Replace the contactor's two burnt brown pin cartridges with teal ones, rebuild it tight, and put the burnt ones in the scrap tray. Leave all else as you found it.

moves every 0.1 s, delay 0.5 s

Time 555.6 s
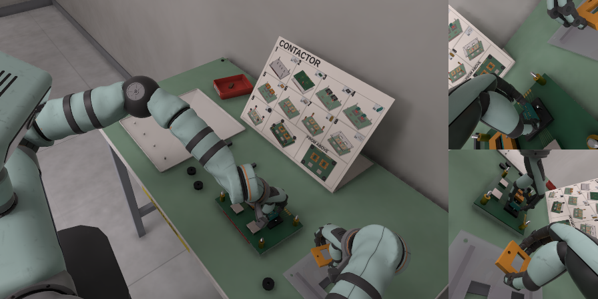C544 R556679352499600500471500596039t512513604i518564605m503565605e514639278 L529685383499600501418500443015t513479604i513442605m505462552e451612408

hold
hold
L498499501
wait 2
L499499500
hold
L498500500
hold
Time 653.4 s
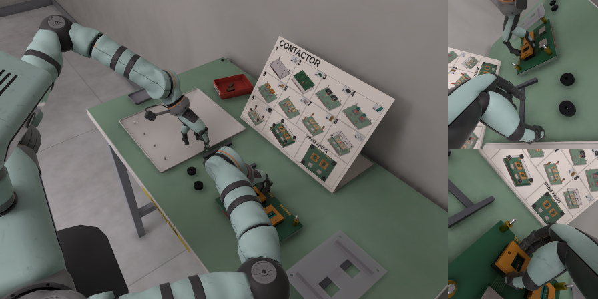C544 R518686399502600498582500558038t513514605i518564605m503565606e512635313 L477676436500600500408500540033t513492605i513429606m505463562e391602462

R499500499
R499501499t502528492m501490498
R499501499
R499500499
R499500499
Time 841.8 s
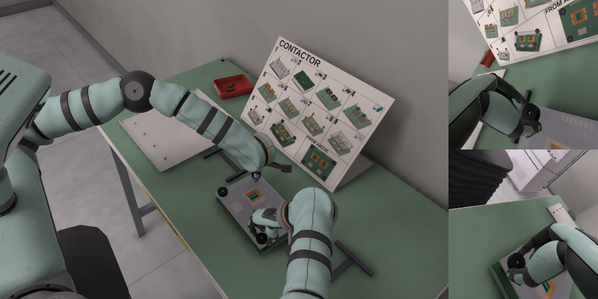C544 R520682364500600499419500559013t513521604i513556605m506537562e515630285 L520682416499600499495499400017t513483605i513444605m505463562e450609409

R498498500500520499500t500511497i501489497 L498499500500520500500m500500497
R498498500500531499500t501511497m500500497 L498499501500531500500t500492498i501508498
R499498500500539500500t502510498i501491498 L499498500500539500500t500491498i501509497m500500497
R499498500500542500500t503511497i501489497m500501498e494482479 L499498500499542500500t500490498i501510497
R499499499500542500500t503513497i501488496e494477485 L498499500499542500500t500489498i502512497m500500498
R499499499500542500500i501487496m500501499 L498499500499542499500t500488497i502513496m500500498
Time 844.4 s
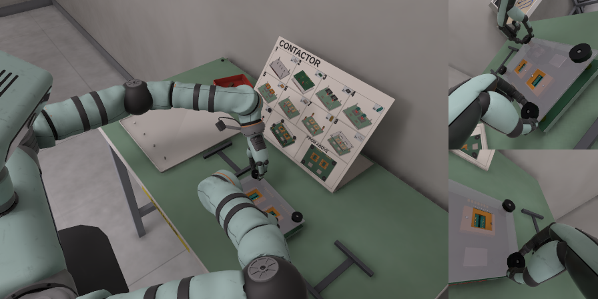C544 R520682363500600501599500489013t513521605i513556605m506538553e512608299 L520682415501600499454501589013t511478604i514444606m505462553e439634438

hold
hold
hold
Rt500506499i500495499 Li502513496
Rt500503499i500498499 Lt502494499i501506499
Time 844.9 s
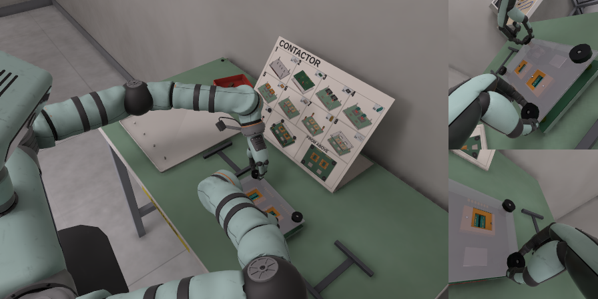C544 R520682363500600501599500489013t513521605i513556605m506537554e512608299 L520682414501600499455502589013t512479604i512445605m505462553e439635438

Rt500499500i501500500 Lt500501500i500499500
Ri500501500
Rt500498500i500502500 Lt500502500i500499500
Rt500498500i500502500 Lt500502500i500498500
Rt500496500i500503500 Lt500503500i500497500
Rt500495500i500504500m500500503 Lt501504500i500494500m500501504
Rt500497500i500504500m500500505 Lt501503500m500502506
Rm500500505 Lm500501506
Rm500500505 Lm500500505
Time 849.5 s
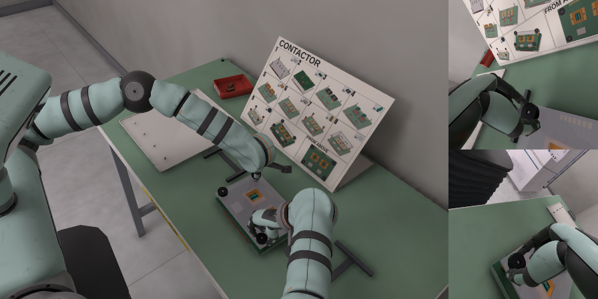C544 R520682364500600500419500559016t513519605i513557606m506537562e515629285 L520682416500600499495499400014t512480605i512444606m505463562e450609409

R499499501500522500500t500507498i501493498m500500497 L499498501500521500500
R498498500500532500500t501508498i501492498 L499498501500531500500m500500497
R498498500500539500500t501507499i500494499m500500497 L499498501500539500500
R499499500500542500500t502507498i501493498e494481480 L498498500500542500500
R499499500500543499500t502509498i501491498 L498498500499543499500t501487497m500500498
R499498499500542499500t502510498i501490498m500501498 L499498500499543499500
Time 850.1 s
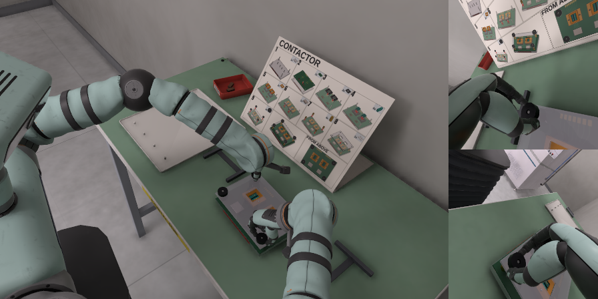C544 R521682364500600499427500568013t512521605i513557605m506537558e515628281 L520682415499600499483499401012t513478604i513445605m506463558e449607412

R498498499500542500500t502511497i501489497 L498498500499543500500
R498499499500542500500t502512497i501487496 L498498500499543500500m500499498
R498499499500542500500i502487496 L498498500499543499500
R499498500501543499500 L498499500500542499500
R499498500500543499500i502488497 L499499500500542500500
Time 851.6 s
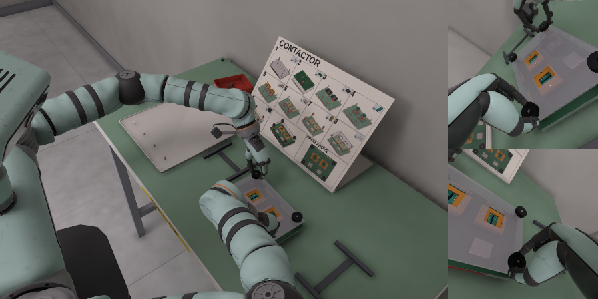C544 R520682364499600502600501509012t512522604i513556605m506538553e513609293 L521682415500600501437500578012t514477604i513444605m506462553e435632442

Lt500489497i502515496
hold
Rm500500501
Rt500503500i500498500 Lt500495499i501507498
Rt500499500i500501500m500500499 Lt500501500i500500499
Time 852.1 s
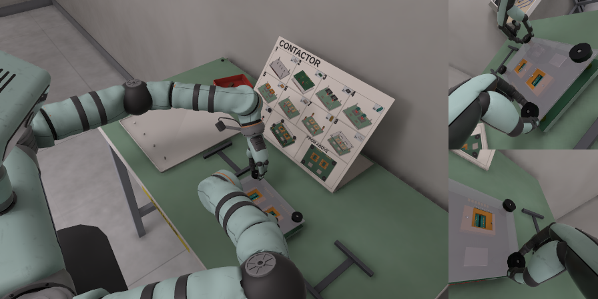C544 R520682364500600501599501489013t513522604i513556605m506538553e512607300 L520682415501600500454500589012t513477604i513444605m506462553e439634438

Rm500500499 Li500499500
Rt500498500i500502500 Lt500502500i500499500
Rt500498500i500502500 Lt500502500i500498500
Rt500497500i500503500 Lt500503500i500497500
Rt500495500i500504500m500499504 Lt500505500i501494500m500501504
Rt500496500i500504500m500500505 Li500496500m500500505
Rm500500505 Lm500500505
Rm499500505 Lm500500505
R499499500500494500500 L499498499500494500500m500501504
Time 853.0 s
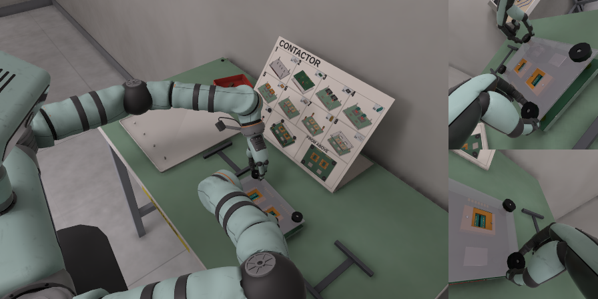C544 R520682363500600501599501489017t513519605i513559605m506538553e512607300 L520682415501600501454500589016t513480604i513440605m506462553e439634438

R499499500500484500500m500499503 L499499499500484500500m500501504
R499498500500473500500 L498499500500473500500
R498498499500464500500m500500501 L498498500500464500500t499501500
R498499499501459500500 L498497499500459500500
R499499499501458500500 L498497499500458499500
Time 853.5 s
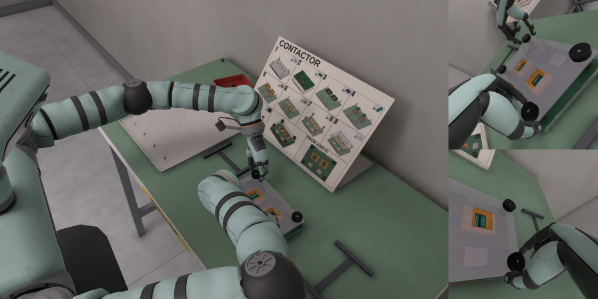C544 R520682364499600501600501491023t512515605i513563605m505537560e512607300 L520682415501600501453500588022t513484604i513436605m506463559e439634438

R500499499501457500500 L499498499500458499500e502460493
R499499500501457500500e496503474 L499498499499458500500e509462483
R499498499500457500500 L498498500499457500500
R499497499500457501500 L498498500500457500500
R500498500501457501500 L499498501501457500500
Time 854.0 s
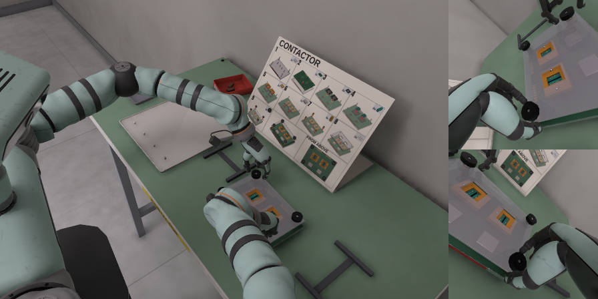C544 R520682364499600499587501550023t513515605i513563605m505537562e513613284 L520682415499600502410499544022t513485604i513436605m506464562e431626446

R501498501501458501500 L500498500501457500500
R500498501501458501500 L499498499501457500500
R498498501501458501500 L499498500501457500500
R498498501501457500500 L499498499501457500500e521504459
R498498501501457500500 L498498499500457501500e520510459
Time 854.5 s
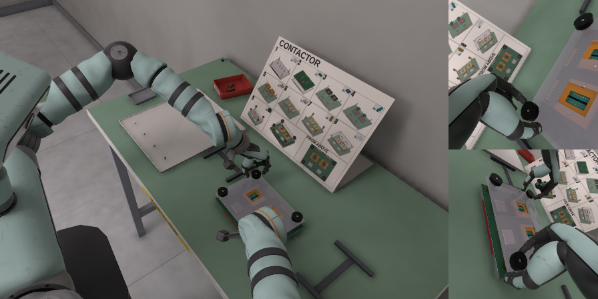C544 R520682363500600498514502599023t513515605i513563605m505537562e511615271 L520682415499600500409499458022t512485604i513436605m506464562e437606435

R498498501500463500500 L497498499500463501500
R498498502500473500500 L497498498500473501500
R497498501499484500500 L498498499500484501500
R498498500
L497499499
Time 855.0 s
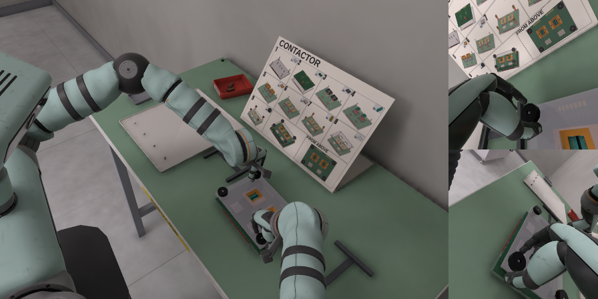C544 R521682364500600500445500583023t513515605i513563605m505537562e513624276 L520682416500600500461500408022t512485604i513436605m506464562e445605420

hold
Rt500501500 Li500501500
Rt500506500i500495500 Lt500495500i500506500
hold
Rt500505500 Li500506500
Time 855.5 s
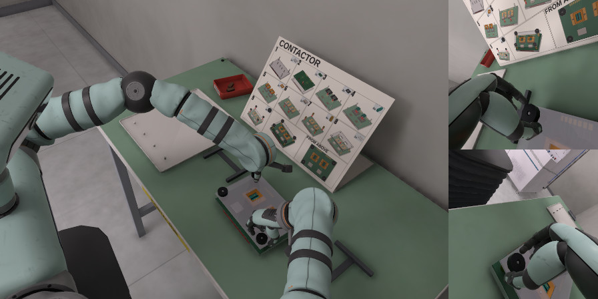C544 R520682364500600499419500559023t513515605i513563605m505537562e515628285 L520682416499600499496499400022t512485604i513436605m506464562e450610409

Rt500505500i500496500 L498498500t500496500i500506500
Rt500499500i500496500 Lt500496500i500506500
Ri500495500 Lt500499500i500503499
Rt500506499i500496499 Lt501494498i501508497m500500499
Rt501513497i501491497m500500498 Lt501487496i502514495m500500497
Rt501514497i502490497m500500497 Lt502484496i503516495
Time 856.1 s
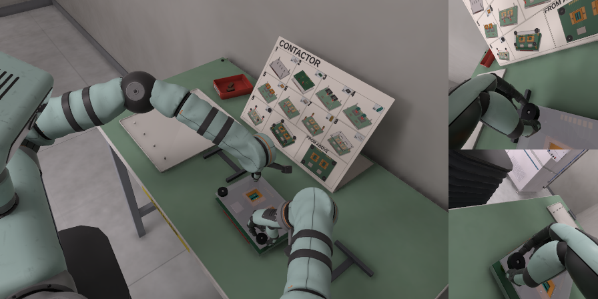C544 R521682364500600499419500559016t513519605i513559605m505537562e515628285 L520682416499600499495499400016t513481604i513442606m506464562e450610409

Rt500508498i501494498 Li502515495m500500497
R498498500500506500500i501494499m500500497 L498498500500506499500m500500497
R498498500500516500500 L498498501500516499500t502485496
R498498500500527500500m500500497e497492482 L498498501500526500500m500500497
R498498500500536499500e495487477 L498498501500536500500
R499498500500541499500t503509498i501492498m500500497e494484477 L498498500500541500500
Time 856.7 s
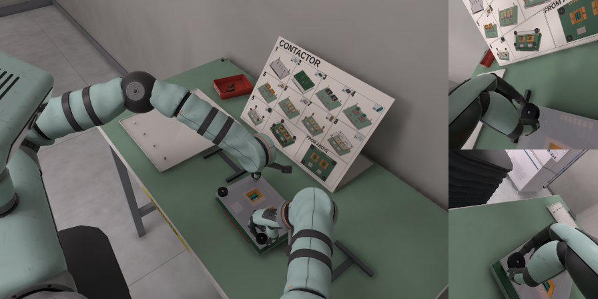C544 R521682364500600499419500559013t513521605i513556605m505537561e515628285 L520682416499600499495499400012t512479604i513445605m506464560e450610409

R499499500500542500500t503510498i501491497e494480483 L498499500500542500500t500485496m500500498
R499499499500543500500t503511498i501489497m500500498 L499499500499543500500
R499499499500543499500t503513497i501488497m500501498 L499498500499543500500
R498499499500542500500t503514496i502486496 L498498500499542499500t499486496i503516495m500499498
R498498499501542500500i502485496 L498499499499542499500
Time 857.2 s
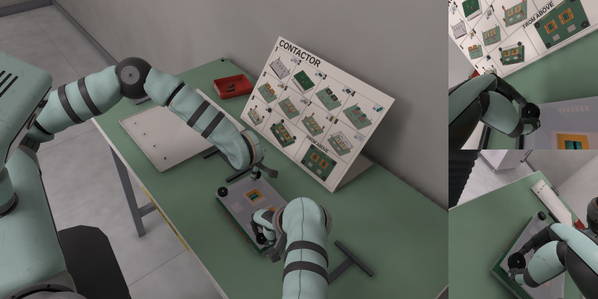C544 R521682364500600499448501585012t511522604i513556605m505537557e514625277 L520682416499600500458500409012t514479604i513445605m506463556e446605418

R499498500501543499500i502485495 L498499499499543500500
R499499500500543499500 L498498500499543500500
R500498499500543499500 L499498500499542500500
R499498499499543499500 L499499500499542500500
R499498500499543499500 L499499500499543500500
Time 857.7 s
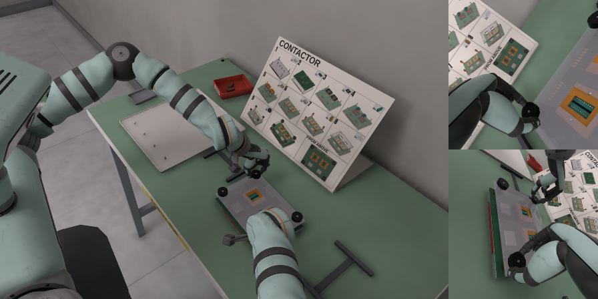C544 R521682364499600499526502597011t512523604i513557605m505538553e511613272 L520682415499600501405500468011t514478604i512444605m506463554e436608437

R499498500499543499500e498486546 L499499500499543500500
R499498499499536499500 L498499499499537499500
R498498499499526499500 L498499499500527499500
R498498500499516499500 L498499499501516500500
R499498499499507500500 L498498499
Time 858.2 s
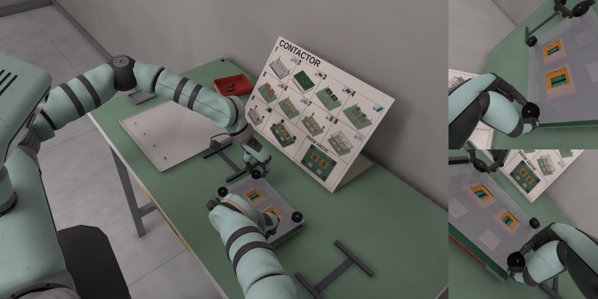C544 R521682363498600501588501547012t514523604i513556605m505538553e512611283 L521682415499600501412499547012t513477604i513444605m506462552e431624446

hold
hold
hold
hold
hold
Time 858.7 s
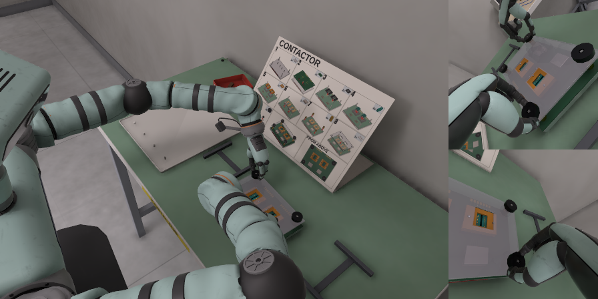C544 R520682363499600501599501490012t513522604i513556605m505538553e511605300 L521682415500600500454500589012t513478604i513445605m506462552e439634437

R499497499 L498498499
hold
Rt501515496
hold
Ri502487496 Lt499487496
Rt500507499i501494499 Lt500494498i501508498
Rt501500500i500501500 Lt501500500i500499500
Rt500499500 Lt500501500
Rt500499500i500502500 Lt500501500i500498500
Rt500498500i500502500 Lt500502500i500498500
Rt500497500i500503500 Lt500503500i500497500
Rt500495500i500504500m500499504 Lt500505500i500495500m500501504
Ri500504500m500500505 Lm500502506
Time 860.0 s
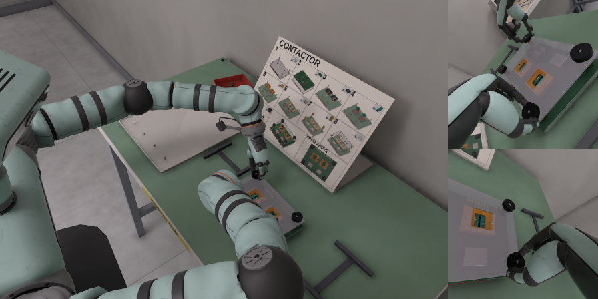C544 R520682363499600501599501489014t514521605i513557605m505538553e511604300 L521682414500600501454500589014t513479604i513443605m506462552e439634437

Rt499498500m500500505 Lm500502506
Rt499499500m500500505 Lm499500505
R498499500500494500500m500499504 L498498500500494500500m499499504
R498499500500484500500m500499503 L498498500500484500500
R499498499500473500500m500500502 L498498499500473500500
R499498499500463500500 L498498499500464500500m500500501
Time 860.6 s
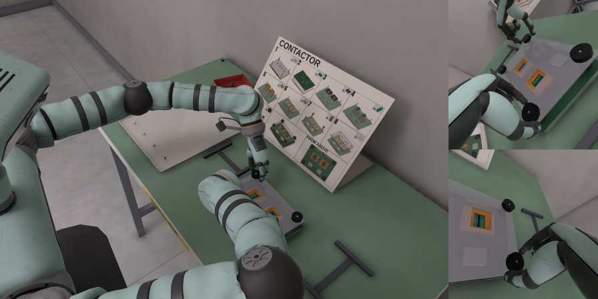C544 R520682363499600501599501489021t513516605i513562605m505537557e511604300 L521682414500600501454500589021t513484604i513437605m506464557e439634437

R499499499500459500500 L498498499500459499500
R499499499501458500500 L498498499500458499500
R499498499501457500500 L499498499499458500500e502461493
R499499499501457500500 L499498499499458500500e509463484
R500499499501457501500 L498498500500458500500
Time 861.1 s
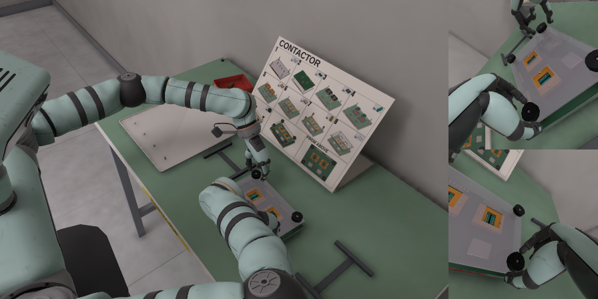C544 R520682363499600500596501528022t513515605i513563605m505537562e512609289 L521682415499600501423499564022t513485604i513437605m505464562e433630445

R500498500501457501500 L498497500501457500500
R500498501501458500500 L499497501501457500500
R500498501501458500500 L499498501501457500500
R499498501501457501500 L499499500500456500500
R498498501501457501500 L499498500501456500500
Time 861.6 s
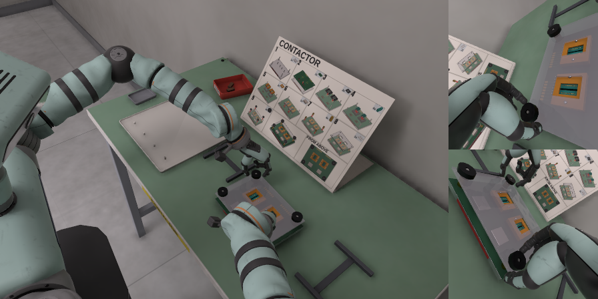C544 R520682363499600498553502585022t513515605i513563605m505537562e511613275 L520682415499600500400499497022t513485604i513437605m505464562e432613443

R498498501501457501500 L499498499501457501500
R498498501500457501500e507517528 L498498499500457501500
R498499501500464500500e506510529 L498498499500464500500
R498499502500473500500 L497498499501474501500
R498498501499484500500 L497498498500484501500
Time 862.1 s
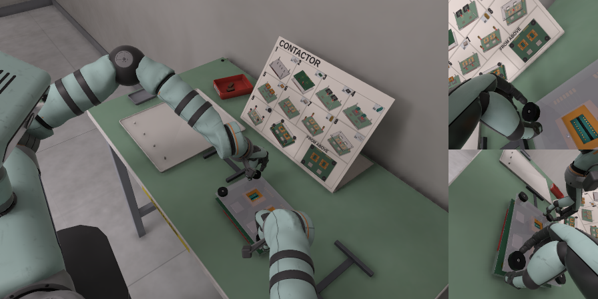C544 R521682363500600499474501597022t513515605i513563605m505537562e512618272 L520682416500600499434499425022t513485604i513437605m505464562e441605429

hold
L497499499
hold
hold
hold
